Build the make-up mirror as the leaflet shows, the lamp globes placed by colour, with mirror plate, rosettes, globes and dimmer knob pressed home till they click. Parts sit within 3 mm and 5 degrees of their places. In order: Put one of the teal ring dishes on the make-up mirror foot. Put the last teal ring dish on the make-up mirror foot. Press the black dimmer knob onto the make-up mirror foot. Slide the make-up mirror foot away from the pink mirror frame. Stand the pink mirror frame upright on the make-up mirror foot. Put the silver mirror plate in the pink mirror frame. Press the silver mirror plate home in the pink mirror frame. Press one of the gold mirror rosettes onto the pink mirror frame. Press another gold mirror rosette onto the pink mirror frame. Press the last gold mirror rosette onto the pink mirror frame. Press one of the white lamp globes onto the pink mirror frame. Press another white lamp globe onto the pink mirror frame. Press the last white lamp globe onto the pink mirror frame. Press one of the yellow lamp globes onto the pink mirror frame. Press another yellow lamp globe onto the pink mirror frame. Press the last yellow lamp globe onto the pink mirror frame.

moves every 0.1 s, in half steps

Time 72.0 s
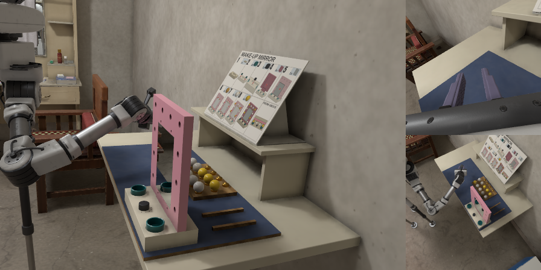C517 R456581572516540590599500483031e378596475

R502488499495498494500
R503478498488496487500
R508474494474494475500
R517478490462490463500
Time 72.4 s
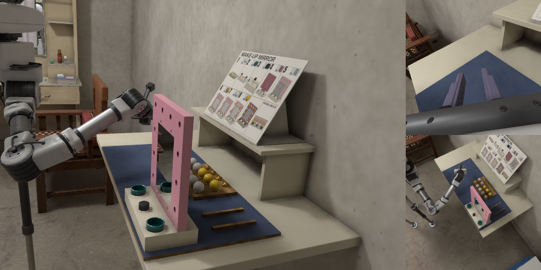C517 R457578571518547586598489486031e380589473

R530488483455484456500
R539502478452480456500
R548512474449476458500
R557516472447474462500
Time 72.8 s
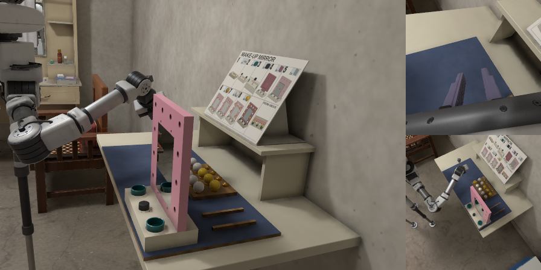C517 R465578566525568569590458509031e387575473

R562522469446472465500
R566530465446470468500
R572538463446466471500
R575542464444464475500
